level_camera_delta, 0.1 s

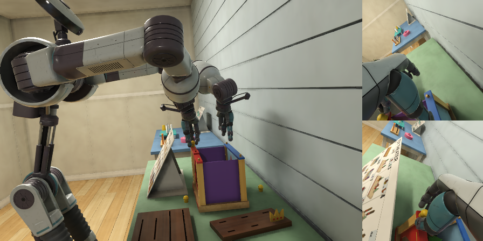R 27 260 1366, 0 100 3, 38 -3 93, 26, tips 22 34 153, 30 81 155, 5 81 154. L 199 242 1371, 0 100 0, 8 0 -100, 86, tips 21 14 152, 21 -130 153, 8 -54 93. Base. Camera 1252, -1 11 99, 100 9 0

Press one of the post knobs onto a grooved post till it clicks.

R499494500500500500501t500500500i500500500m500501500 L500500500500500500499t501499500i500500500m500500500 B500500500
